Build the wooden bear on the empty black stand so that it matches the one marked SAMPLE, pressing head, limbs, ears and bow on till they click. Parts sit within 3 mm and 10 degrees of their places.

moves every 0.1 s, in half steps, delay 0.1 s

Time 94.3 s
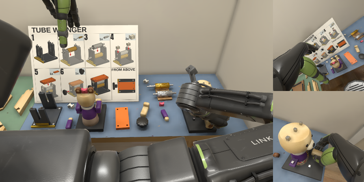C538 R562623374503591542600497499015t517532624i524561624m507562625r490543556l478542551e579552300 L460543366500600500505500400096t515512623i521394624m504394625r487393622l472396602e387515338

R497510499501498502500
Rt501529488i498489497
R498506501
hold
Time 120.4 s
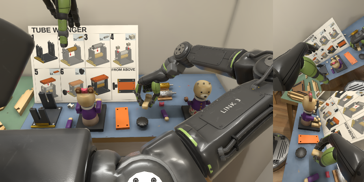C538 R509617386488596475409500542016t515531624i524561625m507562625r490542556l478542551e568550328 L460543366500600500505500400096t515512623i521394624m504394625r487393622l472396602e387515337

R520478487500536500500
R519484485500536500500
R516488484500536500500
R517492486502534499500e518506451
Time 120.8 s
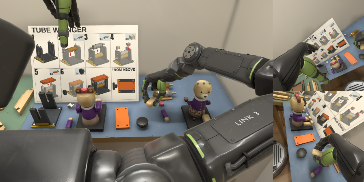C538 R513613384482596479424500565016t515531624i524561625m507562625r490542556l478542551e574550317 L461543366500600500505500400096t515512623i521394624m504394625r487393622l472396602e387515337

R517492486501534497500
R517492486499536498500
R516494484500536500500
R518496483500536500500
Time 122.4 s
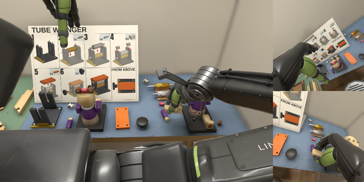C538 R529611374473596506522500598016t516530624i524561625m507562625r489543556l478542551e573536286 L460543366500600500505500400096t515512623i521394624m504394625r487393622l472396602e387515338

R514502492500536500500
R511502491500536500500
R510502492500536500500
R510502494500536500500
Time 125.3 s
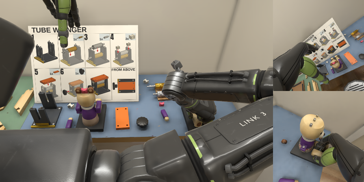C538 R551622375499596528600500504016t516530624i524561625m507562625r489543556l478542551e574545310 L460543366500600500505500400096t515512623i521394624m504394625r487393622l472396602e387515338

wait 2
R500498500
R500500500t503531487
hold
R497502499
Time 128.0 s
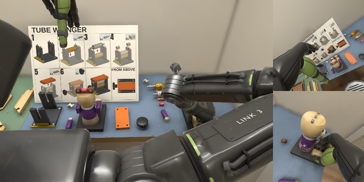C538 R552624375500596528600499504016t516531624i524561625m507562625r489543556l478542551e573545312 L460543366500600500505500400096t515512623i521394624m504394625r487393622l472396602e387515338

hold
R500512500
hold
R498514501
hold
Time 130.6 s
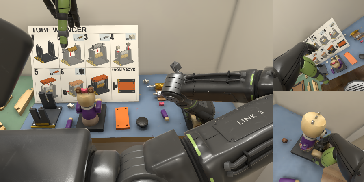C538 R551623375499596528600500504025t515526624i524565626m507566625r489543556l478542551e574545312 L460543366500600500505500400096t515512623i521394624m504394625r487393622l472396602e387515338

hold
Rt500506500i500494500m499497501r501497510l501497508
Rm499495500
Ri500494500m499494500
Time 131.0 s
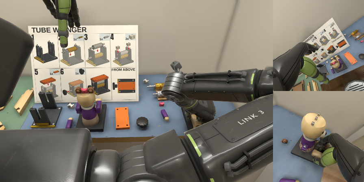C538 R551623375499596528600500504022t515528625i524563626m507568626r490540561l479540555e574545312 L460543366500600500505500400096t515512623i521394624m504394625r487393622l472396602e387515338

Rt499505500i500493499m499493499
Rt499500500i500498500m500494500
Rt500505499i499496499m500497499
Rt501508497i499496498m500497498r500501498l500501499
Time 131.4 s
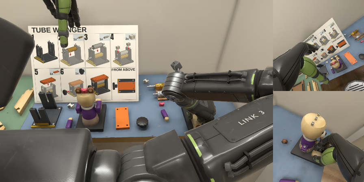C538 R552623375499596528600500504015t515530625i524558626m507562626r490540566l479539559e574545311 L461543366500600500505500400096t515512623i521394624m504394625r487393622l472396602e387515338

Rl500501498
Rr500500497
R497498499t500505499r500500498l500500498
Rm499496498
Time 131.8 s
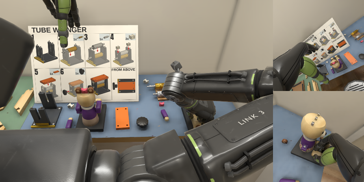C538 R551623375499596528600500504011t516534624i524557625m507562625r491540564l479540557e574545311 L460543366500600500505500400096t515512623i521394624m504394625r487393622l472396602e387515338

Rr499501499
R497504499
R497508499
R497510499
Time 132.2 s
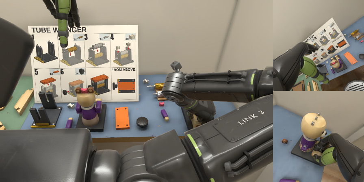C538 R551623375499596528600500504011t516534624i524557625m506562625r490541562l478540556e574545312 L460543366500600500505500400096t515512623i521394624m504394625r487393622l472396602e387515338

hold
R499512498
hold
hold
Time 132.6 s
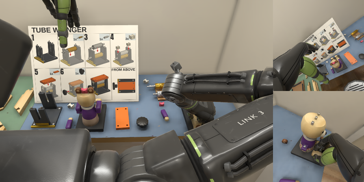C538 R552623375499596529600499504011t516534624i524557625m506562625r490541562l478540556e574545312 L460543366500600500505500400096t515512623i521394624m504394625r487393622l472396602e387515338

R497512499
hold
hold
R497514499
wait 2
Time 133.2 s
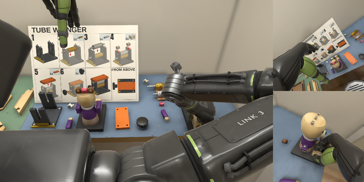C538 R551623375500596529600499504011t516534624i524558625m506563625r490541562l478540556e574545312 L460543366500600500505500400096t515512623i521394624m504394625r487393622l472396602e387515338

R497508499t500502500i499498500m500498500
R497504499t500499500i500499500m500499500
R496500497t500498500i500502500m500502500
R496496497t500497500i500503500m500503500
R497496499
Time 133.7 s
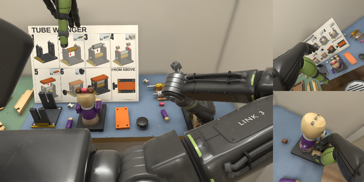C538 R551623375499596528600500504014t516533624i524559625m506564625r490541562l478540556e574545311 L461543366500600500505500400096t515512623i521394624m504394625r487393622l472396602e387515338

R497494499
Rm500498500
Rt500499500i500503500r500500501l500500501
Rm500499500r500500502l500500502
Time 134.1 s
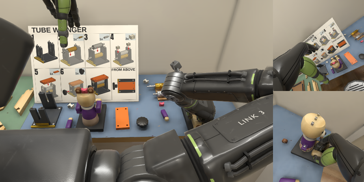C538 R551622375499596528600500504017t516531624i524561625m506565625r490541562l478540556e574545311 L460543366500600500505500400096t515512623i521394624m504394625r487393622l472396602e387515337

Rt499498501i500503500
R497494499t499497501i500503500m500502500r500500502
R495480496
R494464490500498500500t500496500i500504500m500504500l501500501
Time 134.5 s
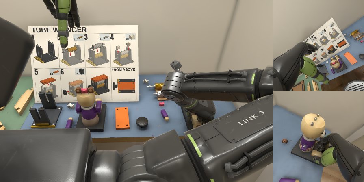C538 R551622375499596528600500504021t515529625i524565625m506565625r490541565l478540558e574545311 L460543366500600500505500400096t515512623i521394624m504394625r487393622l472396602e387515338

R494454481500494500500r500499501
R490452478500488500500t500495500i500504500m500504500
R484464484500476500500
R476480490500466500500t500496500i500504500m500503500
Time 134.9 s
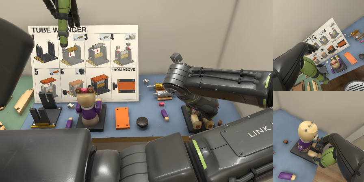C538 R549612371497596528599500511030t515525625i524569625m506570625r490540566l479539559e576545304 L460543366500600500505500400096t515512623i521394624m504394625r487393622l472396602e387515338

R469490494500464500500
R465492494499464498500t500497500i500503500m500503500e509514475
R463494495499462498500e506506474
R466494496500462500500t500497500i500503500m500503500e502500471
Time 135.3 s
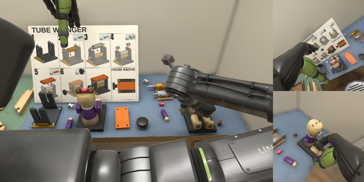C538 R543610370490596526593500538037t515521625i524573625m506573625r490540566l479539559e579550297 L461543366500600500505500400096t515512623i521394624m504394625r487393622l472396602e387515338

R472494499500462500500e499492469
R477492504500462500500t500497500i500502500m500502500e496484468
R478494505500462500500e492480470
R478494505500464500500t500498500i500502500m500502500
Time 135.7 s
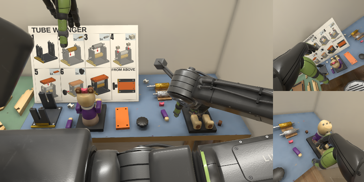C538 R537609370483596521578500563042t515518625i524575625m506575625r490540566l479539559e579549291 L460543366500600500505500400096t515512623i521394624m504394625r487393622l472396602e387515338

R478494505500464500500
R479494507502462499500t500498500i500502500m500502500
R479494512501462497500
R478494514499464498500t500498500i500502500m500502500
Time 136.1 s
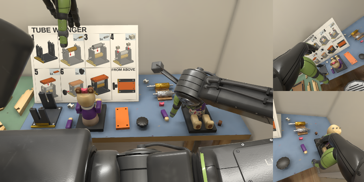C538 R533609371478596516557499582046t515517625i524577625m506577626r490540566l479539559e577546286 L460543366500600500505500400096t515512623i521394624m504394625r487393622l472396602e387515337

R478496514500464500500
R480494513500462500500t500498500i500502500m500502500
R480494513500462500500
R483496514500462500500t500497500i500502500m500502500
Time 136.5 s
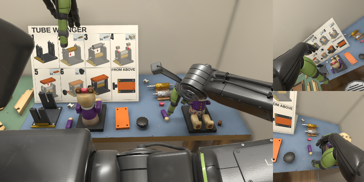C538 R528608373476597509532499595050t515515625i524579625m506579626r490540566l479539559e577546285 L460543366500600500505500400096t515512623i521394624m504394625r487393622l472396602e387515337

R484498513500462500500
R484496513501464497500t501497500i500502500m500502500
R484496513501464497500
R484498513500462500500t500498500i500502500m500502500
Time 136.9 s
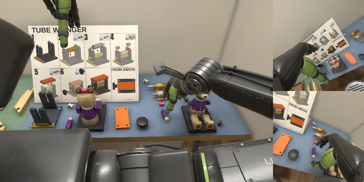C538 R525608376475597502505499600054t515512625i524581625m506581626r490540566l479539559e578548288 L460543366500600500505500400096t515512623i521394624m504394625r487393622l472396602e387515337

R486498512500462500500
R490498510499462498500t500498500i500503500m500502500
R491498509499462498500
R491498509500462500500t500498500i500502500m500502500
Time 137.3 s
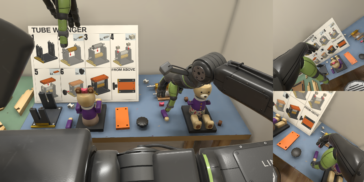C538 R523608378476597494476500597058t515510625i524583625m506583626r490540566l479539559e581558293 L460543366500600500505500400096t515512623i521394624m504394625r487393622l472396602e387515337

R493498508502462499500m500502500e504610541
R494498506502462499500t500498500i500502500m500503500e495620544
R495498507502462499500m500502500e483598553
R494498506499462498500t500498500i500502500m500502500
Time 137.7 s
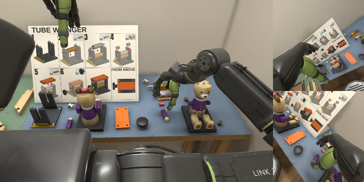C538 R522608380478597489450499586062t515508625i524585625m506586626r490540566l479539559e581580301 L461543366500600500505500400096t515512623i521394624m504394625r487393622l472396602e387515337

R494498506499462498500
R494500506500464500500t500498500i500502500m500502500
R496498505502464499500
R496498505502462499500t500497500i500502500m500502500
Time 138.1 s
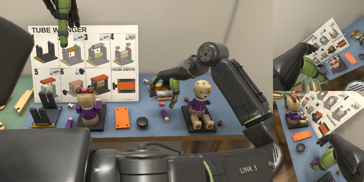C538 R522608381483597483427499569066t515507625i524587625m506588625r490540566l479539559e577592312 L460543366500600500505500400096t515512623i521394624m504394625r487393622l472396602e387515338

R496496505500462500500t500498500
R495496503500462500500t500498500i500502500m500502500
R497498502501464497500
R497498502501464497500t500498500i500502500m500502500
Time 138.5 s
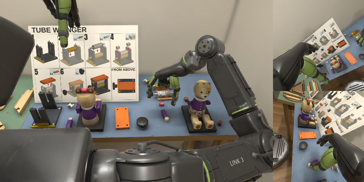C538 R521608382488597480411499545070t515504625i524589625m506589625r490540566l479539559e572596321 L460543366500600500505500400096t515512623i521394624m504394625r487393622l472396602e387515338

R497496502500462500500
R497498502500462500500t500497500i499502500m500502500e486486533
R497498502500462500500e494472526
R496496500500464500500t500498500i500502500m500502500e495470524
